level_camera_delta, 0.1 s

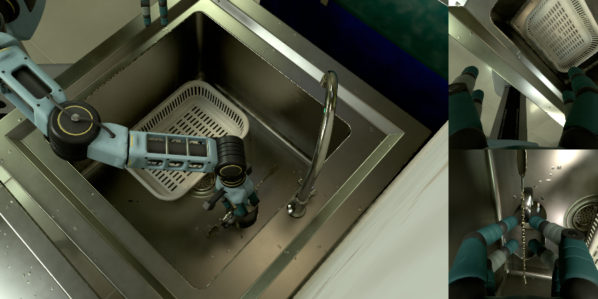R 57 1130 388, 12 99 -11, -71 16 68, 14, tips 19 -15 131, 19 15 131, -19 15 131, -19 -15 131. L -132 860 780, 0 100 0, 3 0 -100, 112, tips 19 66 131, 19 -66 131, -19 -66 131, -19 66 131. Camera 1263, 2 91 42, 100 -2 0

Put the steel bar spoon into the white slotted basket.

R498506495500500500501t500500500i500500500m500500500r500500500 L500500500500500500500
